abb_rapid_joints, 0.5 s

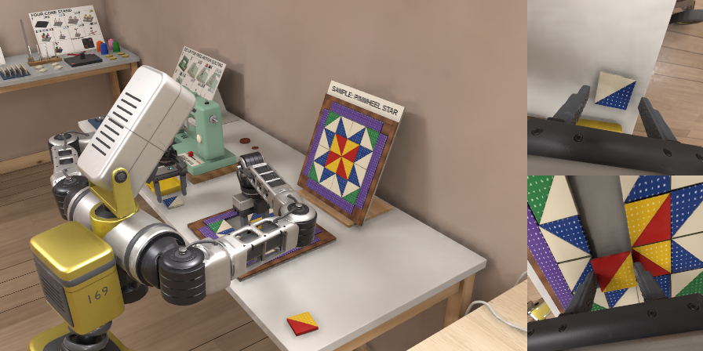R joints 86 7 -84 78 -95 95 -7, 459 28 821, 0 0 -100, 98 -20 0, 55. L joints 95 73 -98 99 -89 87 -79, 424 391 814, 0 0 -100, -97 26 0, 74. Torso joints 275. Base. Camera -388 -931 1658, 60 65 -46, 72 -70 -4
T_ROB_R: MoveAbsJ [85.7,6.8,-83.8,78.3,-95.4,94.7,-7.4], vmax, fine, tool0;
T_ROB_R: g_MoveTo 55.0;
T_ROB_L: MoveAbsJ [95.5,72.6,-97.7,99.0,-88.5,87.4,-78.6], vmax, fine, tool0;
T_ROB_L: g_MoveTo 74.0;
Set_torso [275.1];
Set_base [0.0,0.0,0.0];

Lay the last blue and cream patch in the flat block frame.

T_ROB_R: MoveAbsJ [84.8,7.3,-84.1,78.8,-96.2,93.3,-7.0], vmax, fine, tool0;
T_ROB_R: g_MoveTo 49.0;
T_ROB_L: MoveAbsJ [93.6,72.1,-98.3,98.6,-89.5,85.1,-78.9], vmax, fine, tool0;
Set_base [0.0,0.1,0.0];
